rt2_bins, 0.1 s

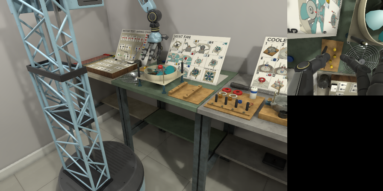R 621 -98 928, -1 0 -100, -100 -2 1, 28, tips 0 -27 176, 30 125 157, 0 25 179, -30 124 157. Camera -541 -924 1322, 68 58 -45, 61 -79 -8

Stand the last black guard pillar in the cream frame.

0 137 130 124 128 128 128 207 128 128 128 128 128 128 128 128 128 128 128 128
